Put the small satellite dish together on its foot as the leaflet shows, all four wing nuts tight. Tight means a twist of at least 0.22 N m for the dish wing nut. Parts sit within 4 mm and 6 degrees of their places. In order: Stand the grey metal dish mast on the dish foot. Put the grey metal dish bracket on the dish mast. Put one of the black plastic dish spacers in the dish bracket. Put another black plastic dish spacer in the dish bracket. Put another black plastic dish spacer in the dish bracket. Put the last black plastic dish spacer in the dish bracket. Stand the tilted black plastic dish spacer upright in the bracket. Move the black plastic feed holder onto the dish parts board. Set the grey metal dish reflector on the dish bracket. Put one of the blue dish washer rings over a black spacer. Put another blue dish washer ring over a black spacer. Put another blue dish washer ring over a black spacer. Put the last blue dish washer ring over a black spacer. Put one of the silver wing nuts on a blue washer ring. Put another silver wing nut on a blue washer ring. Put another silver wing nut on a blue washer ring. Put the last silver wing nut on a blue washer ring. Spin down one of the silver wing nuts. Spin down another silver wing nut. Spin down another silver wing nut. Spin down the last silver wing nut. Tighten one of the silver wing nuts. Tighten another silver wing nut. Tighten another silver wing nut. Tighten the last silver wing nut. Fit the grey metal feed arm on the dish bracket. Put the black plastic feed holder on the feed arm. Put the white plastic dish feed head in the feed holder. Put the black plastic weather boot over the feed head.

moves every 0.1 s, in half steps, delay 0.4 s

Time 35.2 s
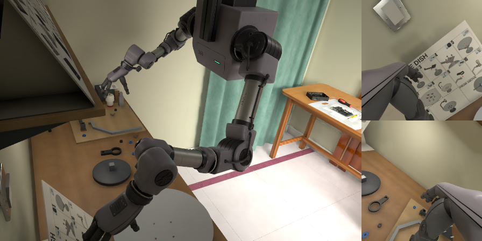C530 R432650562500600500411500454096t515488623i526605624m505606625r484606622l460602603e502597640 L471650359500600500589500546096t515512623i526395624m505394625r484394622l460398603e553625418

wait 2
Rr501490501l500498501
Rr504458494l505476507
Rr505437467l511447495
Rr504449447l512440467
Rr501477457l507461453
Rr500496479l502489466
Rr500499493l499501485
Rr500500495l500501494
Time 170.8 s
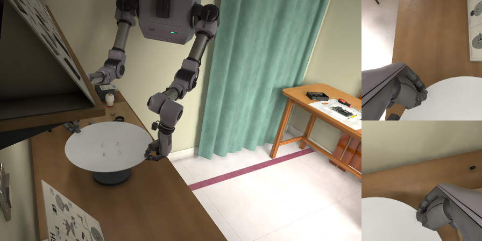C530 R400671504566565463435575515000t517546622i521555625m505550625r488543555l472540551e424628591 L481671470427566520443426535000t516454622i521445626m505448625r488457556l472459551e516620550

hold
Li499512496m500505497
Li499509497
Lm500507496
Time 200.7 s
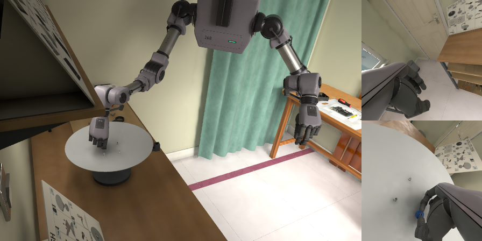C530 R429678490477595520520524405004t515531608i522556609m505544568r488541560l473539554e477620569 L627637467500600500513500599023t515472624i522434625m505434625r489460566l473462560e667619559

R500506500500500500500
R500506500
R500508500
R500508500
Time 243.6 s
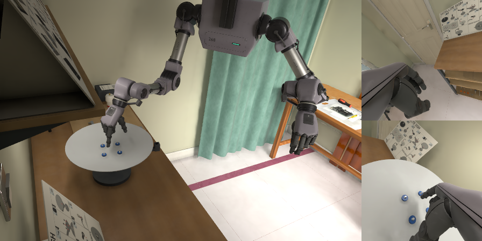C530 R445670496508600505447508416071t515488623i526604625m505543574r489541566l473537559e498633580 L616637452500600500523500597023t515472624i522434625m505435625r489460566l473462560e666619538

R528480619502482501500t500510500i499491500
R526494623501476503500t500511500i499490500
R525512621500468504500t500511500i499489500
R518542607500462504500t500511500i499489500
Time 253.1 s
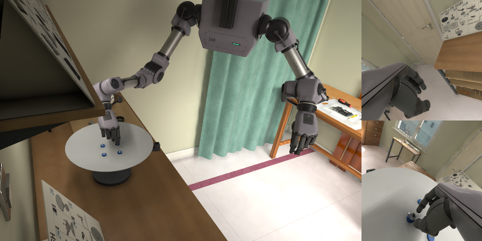C530 R443674493507600494546491412007t515530624i522561625m505543567r488542559l473539554e476625579 L616637452500600500523500597023t515472624i522434625m505435625r489460566l473462560e666619538

R512450519502494501500m500500501r500500501
R534450551504486500500r500500501
R555466582508476501500t500499500
R566482604508472501500
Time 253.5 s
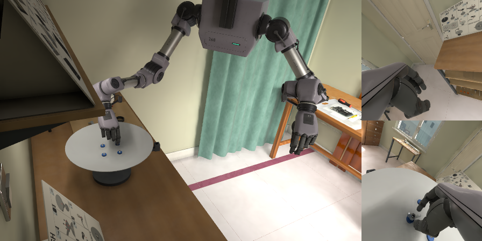C530 R444673494507600494546491412009t515530624i522563626m505543573r489540565l473537559e476625580 L616637452500600500523500597023t515472624i522434625m505435625r489460566l473462560e666619538

R567492606507472498500
R566506610506470500500
R564520609504468501500
R559544603500466500500
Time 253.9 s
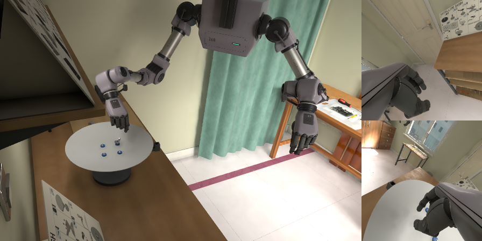C530 R452663507506600498557495418009t515530624i522563626m505543574r489540566l473537559e477629589 L616637452500600500523500597023t515472624i522434625m505435625r489460566l473462560e666619538

R549566591497468501500
R542588576499470504500
R537604561499472504500
R528610545499476502500
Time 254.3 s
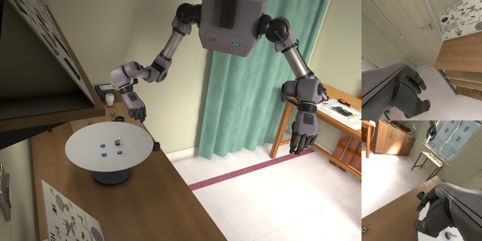C530 R466666530504600501574498433009t515529624i522563626m505543574r489540566l473537559e480635610 L616637452500600500523500597023t515472624i522434625m505435625r489460566l473462560e667619538

R520606537499480504500
R511580521499488504500
R505558508
R500532500
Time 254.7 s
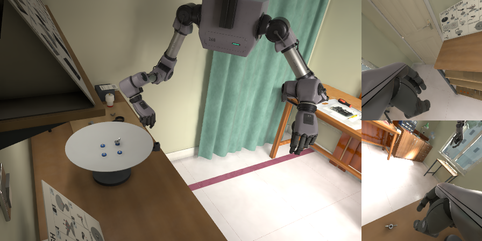C530 R475685545501600500587499450009t515529624i522563626m505543574r489540566l473537559e488638624 L616637452500600500523500597023t515472624i522434625m505435625r489460566l473462560e666619538

hold
hold
hold
R492516499
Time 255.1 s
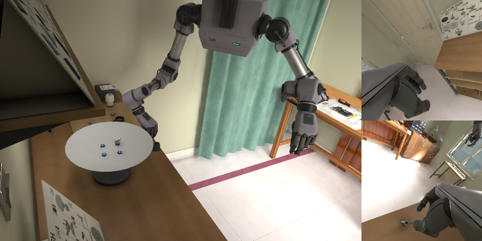C530 R477702549500600500590500457009t515529624i522563626m505543574r489540566l473537559e495640623 L616637452500600500523500597023t515472624i522434625m505435625r489460566l473462560e666619538

R487532500
R490536498
R496530499
R498518499
hold
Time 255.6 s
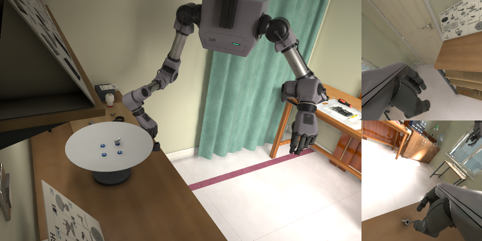C530 R476703549500600500590500457009t515529624i522563626m505543574r489540566l473537559e495640622 L616637452500600500523500597023t515472624i522434625m505435625r489460566l473462560e666619538

R500500500
Rt500502500i500498500
Rt500505500i499495500
Ri499495500
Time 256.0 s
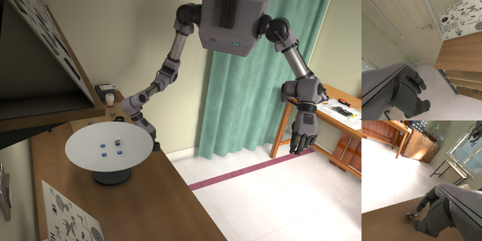C530 R475710549500600500590500457009t515529624i522563626m505543574r489540566l473537559e495640619 L616637452500600500523500597023t515472624i522434625m505435625r489460566l473462560e666619538

Rt500505500i499494500
Rt500504500i499494500
Rt500504500i499494500
Rt500504500i499494499
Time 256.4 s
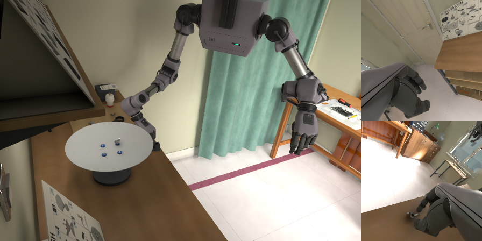C530 R475710549500600500590500457005t515532624i522560626m505543574r489540566l473537559e495640619 L616637452500600500523500597023t515472624i522434625m505435625r489460566l473462560e666619538

Rt500505500
Rt500503500i500498500
Rt501504498i500495498r500500499
Rt501507497i499490496m500500497r500500497l500500498
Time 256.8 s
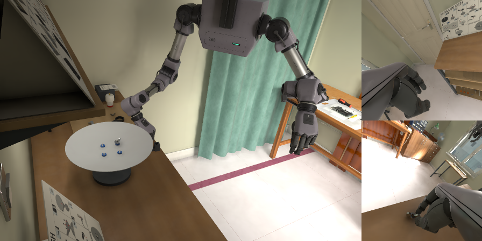C530 R475710549500600500590500457000t515537624i521554626m505543574r489540566l473537559e495640619 L616637452500600500523500597023t515472624i522434625m505435625r489460566l473462560e666619538

Rt501508497i499490496
Rm500500497r500500497l500500497
R500496500m500500497r500500497
R500472500502502501500m500500497l500500498
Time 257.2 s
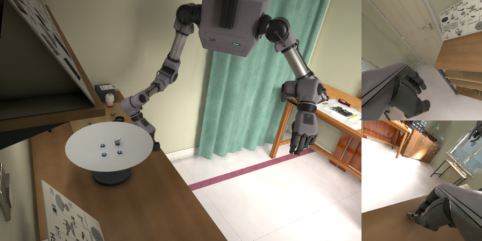C530 R475710549500600500590500457000t515538624i521552626m505543574r489540566l473537559e495640619 L616637452500600500523500597023t515472624i522434625m505435625r489460566l473462560e666619538

R498442499506508502500t502508498m500500497r500500497l500500498
R497418497514528507500
R498406493523550513500m500500497r500501497l500501498
R497402486525564514500
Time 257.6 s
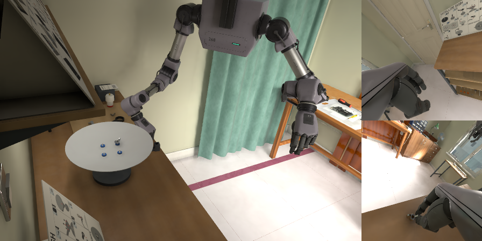C530 R475709549500600500590500457000t514539624i521551625m505543570r489540561l473537556e495640620 L616637452500600500523500597023t515472624i522434625m505435625r489460566l473462560e666619538

R492408482523568513500t503508497m500500497r500501498l500501498
R481416476518570513500
R475422469513572511500m500501498r500501499l500501498
R467432464509574510500
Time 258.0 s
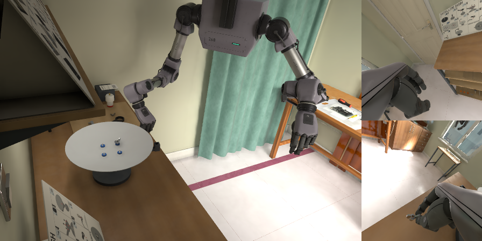C530 R474690548495599513575512435000t514539624i521551625m505543566r488541558l473538554e496640624 L616637452500600500523500597023t515472624i522434625m505435625r489460566l473462560e666619538

R463444463506574507500
R460450459504574506500
R459458457502574507500
R457464456501574509500
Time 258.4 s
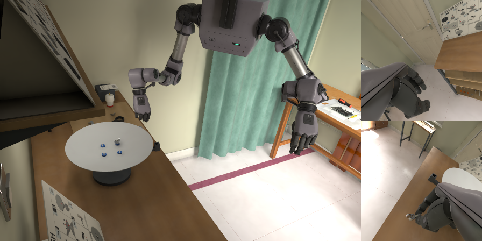C530 R469671542499596528525527407000t514539624i521551625m505544563r488542557l472539551e500641616 L616637452500600500523500597023t515472624i522434625m505435625r489460566l473462560e666619538

R457470454501574509500
R456476453503572510500
R456480453503572510500
R456486452503574510500
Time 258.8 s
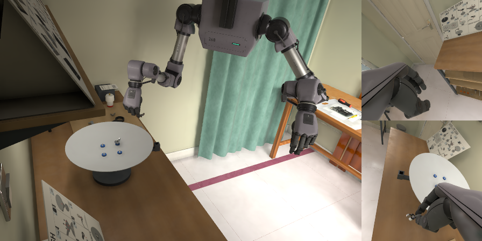C530 R461662534509596527477529407000t514539624i521551625m505544563r488542557l472539551e501641607 L616637452500600500523500597023t515472624i522434625m505435625r489460566l473462560e666619538

R457492450503572510500
R453496448502572511500
R454500446501572515500
R455508445501574520500
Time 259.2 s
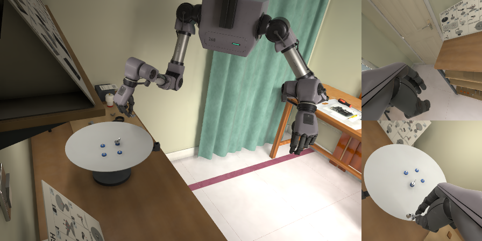C530 R452657524517596521430527434000t514539624i521551625m505544563r488542557l472539551e502638592 L616637452500600500523500597023t515472624i522434625m505435625r489460566l473462560e666619538

R457514443500570522500
R457520443496568526500
R461526445495566530500
R468534449495562530500
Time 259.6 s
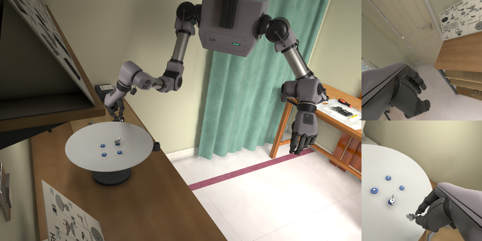C530 R442656513518598512404521481000t514539624i521551625m505544563r488542557l472539551e501632577 L616637452500600500523500597023t515472624i522434625m505435625r489460566l473462560e666619538

R474538456493556529500
R483542472494538521500
R491544484496520511500
R498532495
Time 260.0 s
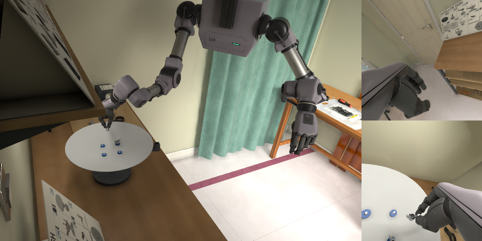C530 R432661501503600504405502531000t514539624i521551625m505544563r488542557l472539551e498623562 L616637452500600500523500597023t515472624i522434625m505435625r489460566l473462560e666619538

R501512498499502502500
R500502500
hold
R500500500
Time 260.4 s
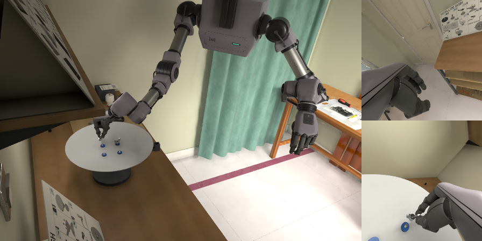C530 R429670496491600502416491553000t514539624i521551625m505544563r488542557l472539551e494611551 L616637452500600500523500597023t515472624i522434625m505435625r489460566l473462560e666619538

R504502500
R509502499
R510504497
R510506497
R508506496
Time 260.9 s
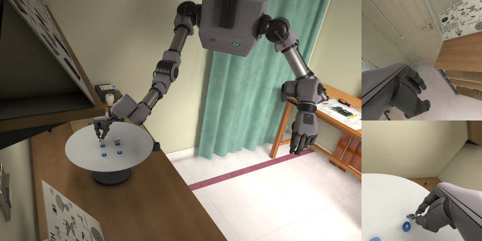C530 R428670495491600502416491554000t514539624i521551625m505544563r488542557l472539551e494611551 L616637452500600500523500597023t515472624i522434625m505435625r489460566l473462560e666619538

R506506500
R502504501
R499506502
R499506502
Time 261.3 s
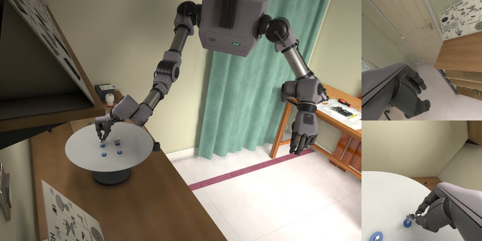C530 R430671495491600502416491554000t514539624i521551625m505544563r488542557l472539551e495611551 L616637452500600500523500597023t515472624i522434625m505435625r489460566l473462560e666619538

R499506504
R499506504
R499506502
R500504500
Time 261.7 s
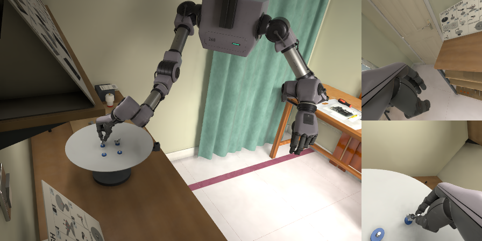C530 R431672495491600502416491554000t514539624i521551625m505544563r488542557l472539551e495611551 L616637452500600500523500597023t515472624i522434625m505435625r489460566l473462560e666619538

hold
hold
R501500498
R501500496
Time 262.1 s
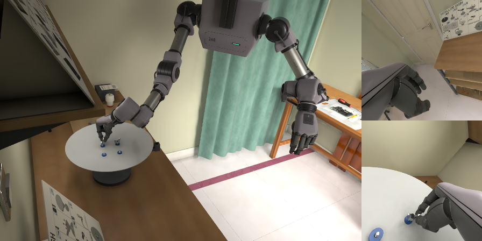C530 R431674496491600502416491554000t514539624i521551625m505544563r488542557l472539551e495611551 L616637452500600500523500597023t515472624i522434625m505435625r489460566l473462560e666619538

R502502494
hold
R501502498
R501504498t504508498i499490496m500501499r500501499l500501499
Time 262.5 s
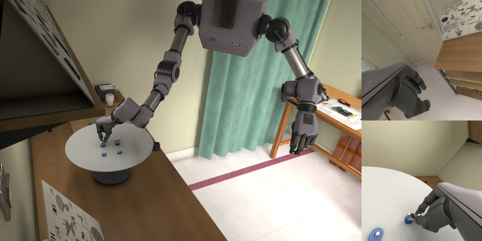C530 R431674495491600502416491554000t514539624i521551625m505544563r488542557l472539551e495611551 L616637452500600500523500597023t515472624i522434625m505435625r489460566l473462560e666619538

hold
R500500500
hold
hold
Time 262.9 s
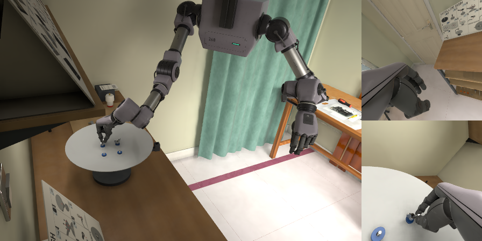C530 R431674495491600502416491554000t514539624i521551626m505544563r488542557l472539551e495610550 L616637452500600500523500597023t515472624i522434625m505435625r489460566l473462560e666619538

hold
hold
hold
hold
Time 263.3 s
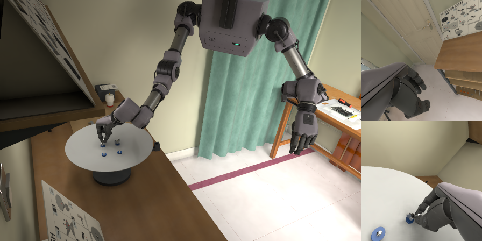C530 R431674495491600502416491554000t515539624i521551626m505545562r488543556l472540550e495610550 L616637452500600500523500597023t515472624i522434625m505435625r489460566l473462560e666619538

R501502498
hold
R501504498
hold
R500500500
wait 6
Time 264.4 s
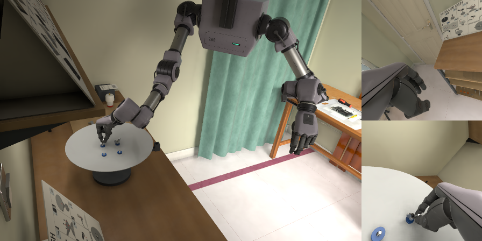C530 R431674495491600502416491554000t515539624i521551626m505545562r488543556l472540550e495610550 L616637452500600500523500597023t515472624i522434625m505435625r489460566l473462560e666619538

hold
R501502498
hold
R501504498
hold
hold
R500500500
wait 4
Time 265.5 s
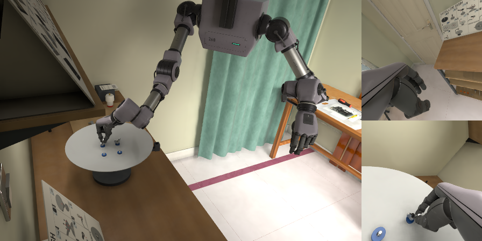C530 R431674495491600502416491554000t515539624i521551626m505545562r488543556l472540550e495610550 L616637452500600500523500597023t515472624i522434625m505435625r489460566l473462560e666619538

hold
Rt502504499i500495498
Rt500501500i500499500
Rt500499500i500501500
hold
Rt501499500i500501500
Rt501499500i500501500
Rt501495500i501505500m500500501
Rt501491500i501510500m500499505r500498505l500499504
Rt500492500i501509500m500498507r500499505l500499505
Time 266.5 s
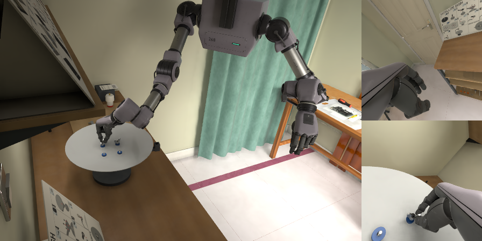C530 R431674495491600502416491554000t514537624i521553626m505545562r488543556l472540550e495610550 L616637452500600500523500597023t515472624i522434625m505435625r489460566l473462560e666619538

Rt500496500m500498507r500499505l500499505
Rm500500506r500499505l500499504
Rt500501500m500500505r500499505l500499504
R499484504500502500500r500499504l500499503
R500458513501504498500l500499502
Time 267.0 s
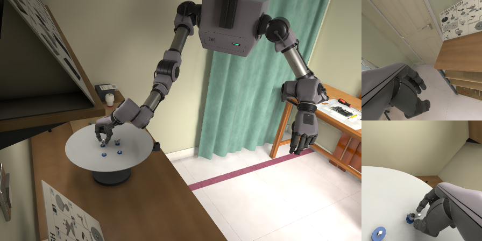C530 R431674495491600502416491554009t515529624i522562626m505543569r488542560l473539555e495610550 L616637452500600500523500597023t515472624i522434625m505435625r489460566l473462560e666619538

R491448541500510496500
R480460582499520491500
R472478614497522490500
R471486622496518492500
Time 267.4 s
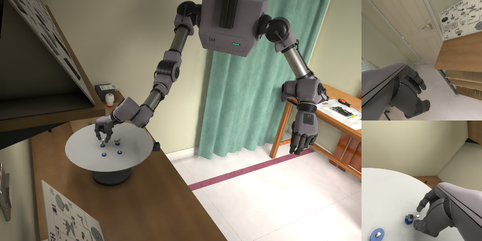C530 R431671495491600502417491554008t515530624i522563626m505543574r489540565l473538559e495611551 L616637452500600500523500597023t515472624i522434625m505435625r489460566l473462560e666619538

R473492622495512496500
R475496623496506500500
R479504625496504505500t500499500i500501500
R483514620493502506500
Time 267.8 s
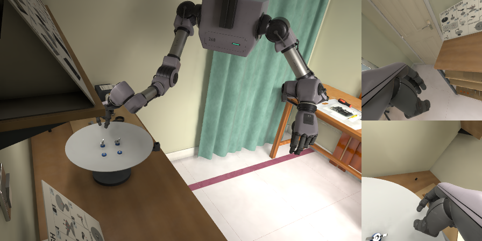C530 R427664514496600500424497565008t515530624i522563626m505543574r489540566l473538559e494621562 L616637452500600500524500597023t515472624i522434625m505435625r489460566l473462560e667619538

R485518620494502504500
R486520623493504502500
R487520619490508498500
R490518622489510496500
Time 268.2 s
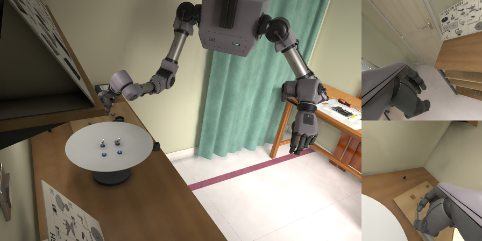C530 R423663539495600496427499568009t515530624i522563626m505543574r489540566l473538559e491634585 L616637452500600500523500597023t515472624i522434625m505435625r489460566l473462560e667619538

R491516621492516493500
R492518619496524488500
R493522615501532485500
R497530616507540488500
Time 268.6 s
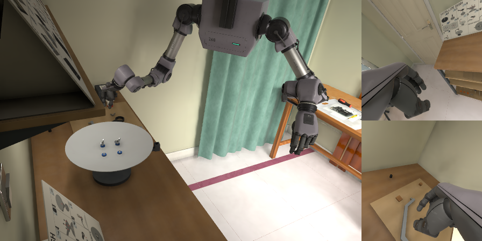C530 R420668566494599489430503571010t515529624i522564626m505543574r489540566l473538559e486637616 L616637452500600500524500597023t515472624i522434625m505435625r489460566l473462560e667619538

R497546610512546490500
R493562598515550493500
R491578582515546495500
R491590563511536498500
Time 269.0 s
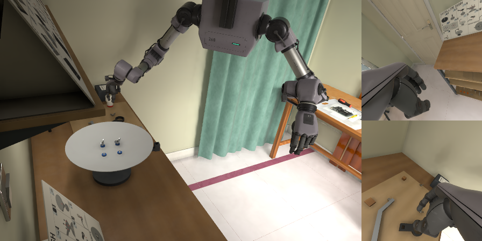C530 R419672591499599488445510583010t515529624i522564626m505543574r489540566l473538559e473624647 L616637452500600500524500597023t515472624i522434625m505435625r489460566l473462560e667619538

R496584539508524501500
R499568515
R499544502
hold
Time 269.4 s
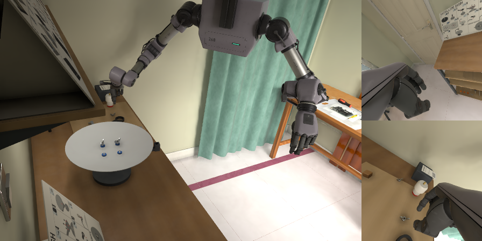C530 R418687612501600497477503597010t515529624i522564626m505543574r489540566l473538559e469618654 L616637452500600500523500597023t515472624i522434625m505435625r489460566l473462560e666619538

R501504498
hold
hold
R501516498
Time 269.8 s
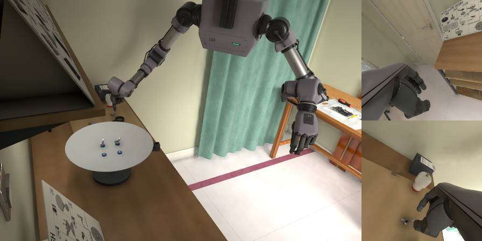C530 R418700615501600500484500599010t515529624i522564626m505543574r489540566l473538559e475625647 L616637452500600500523500597023t515472624i522434625m505435625r489460566l473462560e666619538

R501534498
R503538497
R503532499
R500518500
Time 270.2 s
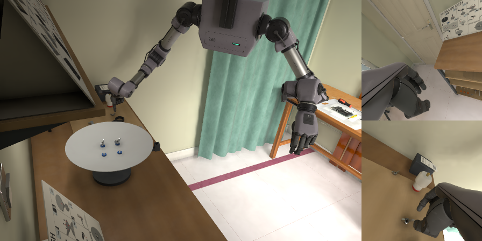C530 R418701615500600500484500599010t515529624i522564626m505543574r489540566l473538559e476627646 L616637452500600500523500597023t515472624i522434625m505435625r489460566l473462560e666619538

R500506500
hold
Rt500502500i500497500
Rt500505500i500494500
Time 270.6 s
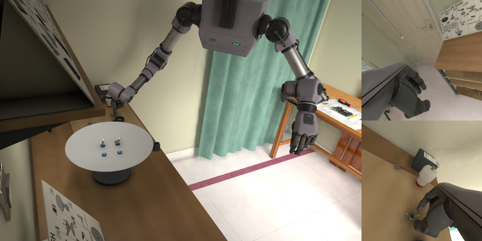C530 R418707615500600500484500599010t515529624i522564626m505543574r489540566l473538559e478630642 L616637452500600500523500597023t515472624i522434625m505435625r489460566l473462560e666619538

Rt500505500i500494500
Rt500505500i500493500
Rt500505500i500493500
Rt500504500i500493500
Rt500505500i500494499
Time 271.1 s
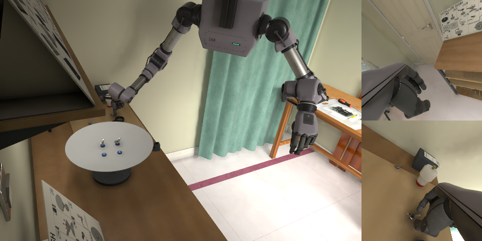C530 R418708615500600500484500599007t515531624i522561626m505543574r489540566l473538559e479630642 L616637452500600500523500597023t515472624i522434625m505435625r489460566l473462560e666619538

Rt500505500
Rt500503499i500496499
Rt501507497i499492497m500500499r500500499l500500499
Rt501509496i499490496m500500497r500500497l500500497
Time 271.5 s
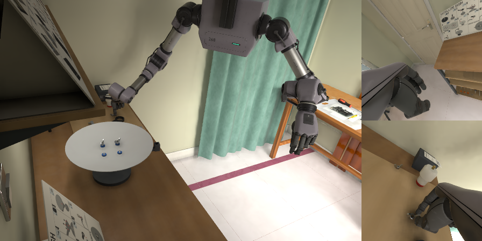C530 R418708615500600500484500599000t515537625i521554626m505543574r489540566l473538559e479630642 L616637452500600500523500597023t515472624i522434625m505435625r489460566l473462560e666619538

hold
Rt502509497m500500497r500500497
R500496500m500500497r500500497l500500498
R500472496500498500500m500500497l500500498
